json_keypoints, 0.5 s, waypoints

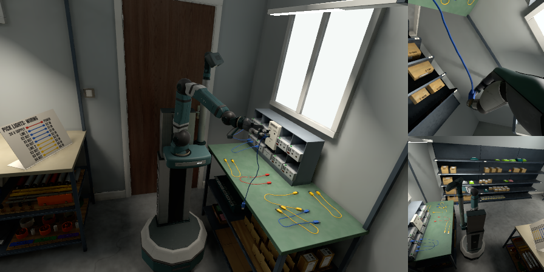R 579 252 529, 98 -12 16, 14 98 -15, 2, tips 16 36 124, 16 62 126, 7 45 63. Base. Camera 1362 -335 918, -85 32 -41, 31 95 10
{"arm": {"points": [461.2, 266.9, 510.2, 577.2, 241.4, 530.8, 580.4, 263.3, 527.5], "thumb": [16.0, 35.8, 124.1], "index": [16.1, 61.7, 125.9], "middle": [6.6, 44.8, 62.6]}, "base": [0.0, 0.0, 0.000]}

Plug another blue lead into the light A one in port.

{"arm": {"points": [461.2, 266.6, 510.3, 577.5, 242.5, 530.7, 580.3, 262.1, 527.8], "thumb": [17.1, 46.4, 120.8], "index": [17.5, 51.2, 122.6], "middle": [6.6, 44.9, 62.6]}, "base": [32.1, 0.0, 0.000]}
